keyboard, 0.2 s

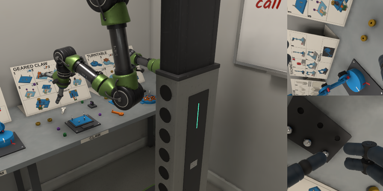R -82 629 1636, 0 100 0, -11 0 -99, 22, tips 0 -20 130, 12 19 131, -12 19 130. L -464 460 1177, -68 56 47, 46 83 -32, 126, tips 0 75 145, 12 -74 147, -12 -74 147. Base. Camera 692, 0 39 92, 100 1 0

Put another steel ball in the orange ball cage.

R> a9 f1 w10 q7 x1
